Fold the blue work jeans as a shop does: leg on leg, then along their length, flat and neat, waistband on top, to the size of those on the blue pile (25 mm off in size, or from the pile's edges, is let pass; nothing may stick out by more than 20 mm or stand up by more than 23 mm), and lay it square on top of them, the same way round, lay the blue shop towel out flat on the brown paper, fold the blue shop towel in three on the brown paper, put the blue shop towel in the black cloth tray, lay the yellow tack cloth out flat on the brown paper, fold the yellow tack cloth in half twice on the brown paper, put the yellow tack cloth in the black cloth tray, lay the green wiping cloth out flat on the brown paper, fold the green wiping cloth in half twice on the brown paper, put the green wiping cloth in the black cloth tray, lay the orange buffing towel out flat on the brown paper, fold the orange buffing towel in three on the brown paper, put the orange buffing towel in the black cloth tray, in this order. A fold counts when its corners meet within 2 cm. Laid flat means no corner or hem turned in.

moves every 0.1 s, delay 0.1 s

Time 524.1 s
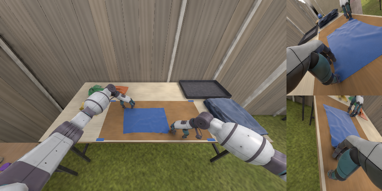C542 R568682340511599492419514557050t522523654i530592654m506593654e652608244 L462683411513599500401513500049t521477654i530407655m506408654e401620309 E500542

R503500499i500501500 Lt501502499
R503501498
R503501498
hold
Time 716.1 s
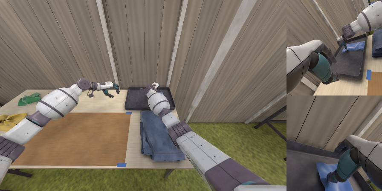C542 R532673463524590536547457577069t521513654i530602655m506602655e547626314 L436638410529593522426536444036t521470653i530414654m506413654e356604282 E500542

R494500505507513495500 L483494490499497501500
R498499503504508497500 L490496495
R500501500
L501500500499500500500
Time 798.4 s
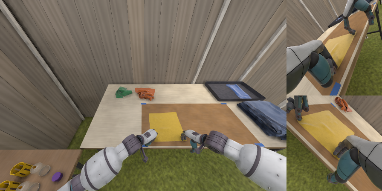C542 R578683321503599488474512596072t521512653i530605655m506604654e660596222 L516685331518597518432526431000t529445600i525437655m509446593e393653242 E500542

Ri501496500 L501502495
hold
Ri500496500
Ri500496500 Li499497500
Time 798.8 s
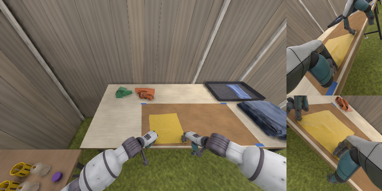C542 R578683319503599488474512596071t521512653i530604655m506604654e661594220 L516685328518597518432526431000t529445600i526438654m509446593e393653239 E500542

R500502498 L500500500
R501500498 L500498500
R501498499 L500497501
R500497500i500499500 L500496501i499497500
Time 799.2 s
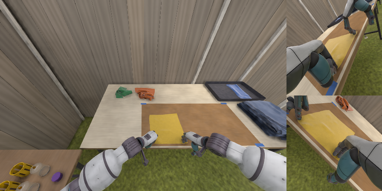C542 R578682318504599487474513596070t521512653i530601655m506604654e661593220 L516684328518597518432526431000t529445600i525438654m509446593e392653239 E500542

R499497500i500503500 L500497500i500501500
hold
Li500502500
hold
hold
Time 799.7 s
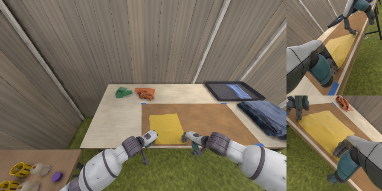C542 R578681318504599487474514596071t521512653i530603655m506604654e661593221 L516683328518597518432526431000t529445600i526439654m509446593e392653239 E500542

hold
R500501499 L500501499
R501501499
L500501499
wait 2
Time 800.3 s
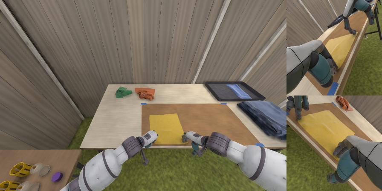C542 R578681318504599487474514596071t521512653i530603655m506604654e661592221 L516683328518597518432526431000t529445600i526440654m509446593e392653239 E500542

R498486512505499501500 L493484509498497501500
R495471524510497503500 L485468518497493502500
R489470529510497503500 L478466522497492503500
R482478529508497503500 L473475521497493503500
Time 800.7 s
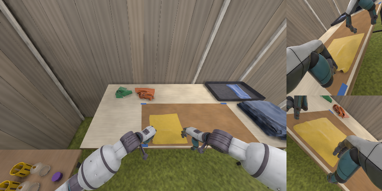C542 R577673325502600496471504596071t521512653i530603655m506604654e662590222 L512675333515597517436523427000t529445600i526440654m509446593e393653242 E500542

R473485529506497502500 L467482522498494502500
R467489528504497501500 L462487523498494501500
R464491527503496501500 L460490523498494501500
R464491528503496501500 L460490523499494501500
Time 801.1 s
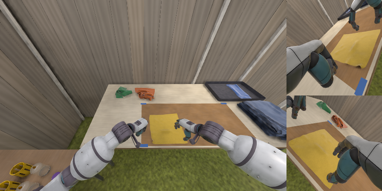C542 R564667338499600504467496594071t521512653i530603655m506604654e656603228 L497667343511598515443519420000t529445600i526440654m509446593e387649247 E500542

R465491528503497502500 L460490523499493501500
R465491527504497502500 L460490523498493501500e478483506
R465491527504497501500 L460490522498494501500
R464491528504497501500 L460490522499494501500
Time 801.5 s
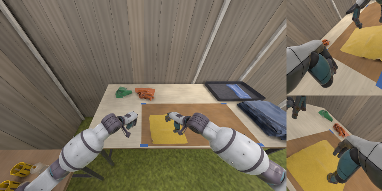C542 R549663351497600508462491592071t521512653i530603655m506604654e644619241 L479663353509599514451516414000t529445600i526440654m509446593e378642250 E500542

R465492528503497501500 L460492521499494501500
R468492525503497501500 L462491521499494501500
R480495515502498501500 L477494514
R493499505 L493498504
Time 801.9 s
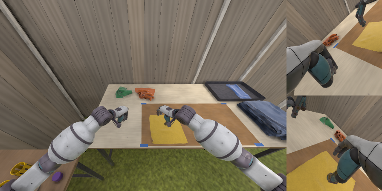C542 R535660362495599512458487590071t521512653i530603655m506604654e632629254 L462659362506599512458514410000t529445600i526440654m509446593e370635252 E500542

hold
hold
hold
R500500500
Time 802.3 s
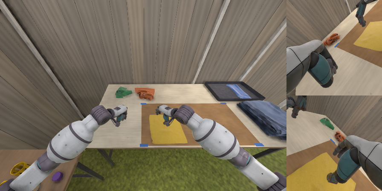C542 R534659363495599513458486590071t521512653i530603655m506604654e630630256 L462659363506599513458514410000t529445600i526440654m509446593e368635253 E500542

L499501501
hold
hold
hold
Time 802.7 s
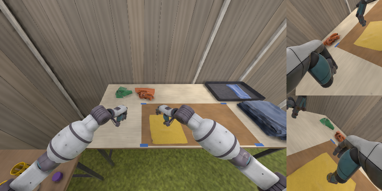C542 R534659363495599513458486590071t521512653i530603655m506604654e631630255 L462659363506599513458514410000t529445600i526440654m509446593e369635252 E500542

Lt500500503i500497501m500500501
Lt499502521i498480505m499499514
Lt496522546i497457504m498487538
Lt493556550i502444501m497452556
Lt494561532i504449496m498429546
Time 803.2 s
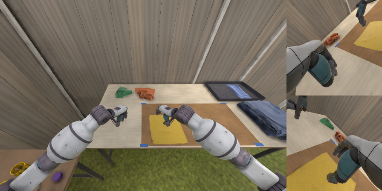C542 R534659363495599513458486590071t521512653i530603655m506604654e631630255 L462659363506599513458514410000t528448621i524422658m508445609e369635252 E500542

Lt497546509i506467495m499438523
Lt499522497i504484496
Lt499509498m500488499
hold
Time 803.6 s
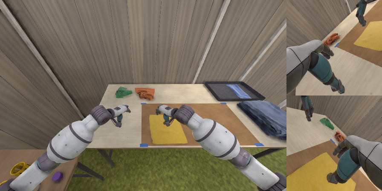C542 R534659363495599513458486590071t521512653i530603655m506604654e631630255 L462659363506599513458514410116t522509653i529372654m506373655e369635252 E500542

hold
Lt500501500
hold
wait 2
B499498500
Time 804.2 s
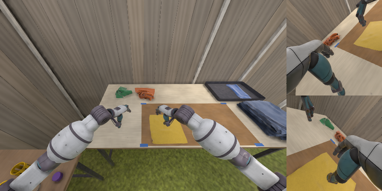C542 R534659363495599513458486590071t521512653i530603655m506604654e631630255 L462659363506599513458514410119t521514652i530370654m506370655e369635252 E500542

B496493500
B493487500
B490482501
B487478501
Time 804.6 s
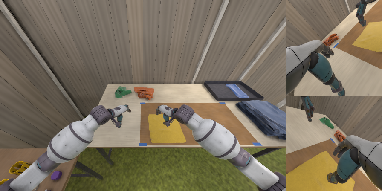C542 R534660363495599512458487590071t521512653i530603655m506604654e631630256 L462659362507599512458514410119t521514652i530370654m506370655e369635252 E500542

B485473501
B483470500
B481467501
B480465501
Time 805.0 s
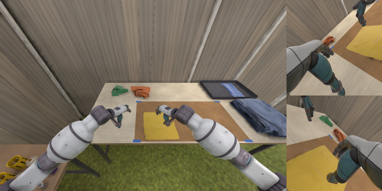C542 R534659363495599512458487590071t521512653i530603655m506604654e629630256 L462659363506599512458514410119t521514652i530370654m506370655e367635253 E500542

L501499500 B480464501
B480465501
B481466501
B482467501
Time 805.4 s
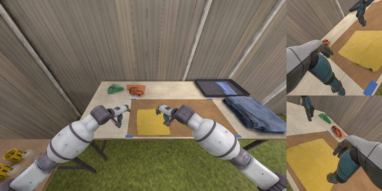C542 R534659363495599513458486590071t521512653i530603655m506604654e628630257 L462659363506599513458514410119t521514652i530370654m506370655e367635254 E500542

B483470500
B485473500
B487477501
B490482501
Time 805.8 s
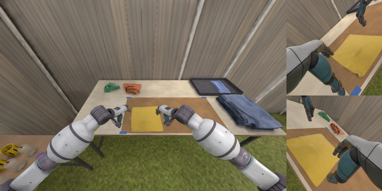C542 R534659363495599513458486590071t521512653i530603655m506604654e629630256 L462659363506599513458514410119t521514652i530370654m506370655e367635254 E500542

B493488500
B496493500
hold
hold
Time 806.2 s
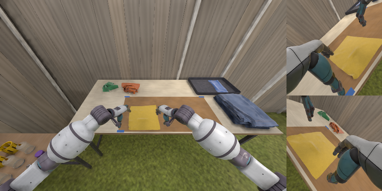C542 R534659363495599513458486590071t521512653i530603655m506604654e630630256 L462659363506599513458514410119t521514652i530370654m506370655e368635253 E500542

hold
hold
hold
hold
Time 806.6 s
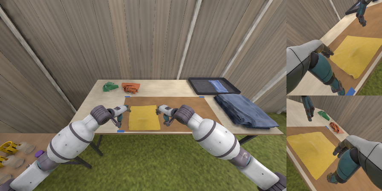C542 R534659363495599513458486590071t521512653i530603655m506604654e631630255 L462659363506599513458514410119t521514652i530370654m506370655e369635252 E500542

hold
hold
hold
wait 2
L507510505498494501500t500497501i500503501m500501500
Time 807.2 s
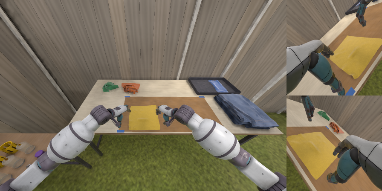C542 R534659363495599513458486590071t521512653i530603655m506604654e631630255 L462659363506599513458514410119t521514652i530370654m506370655e369635252 E500542

L513521511496488501500t500494502i500507501m500505500
L516526513495486502500t500491501i500510501m500508500
L516525513495486502500t500489501i500511500m500510500
L516524513495486502500t500489500i500510500m500511500
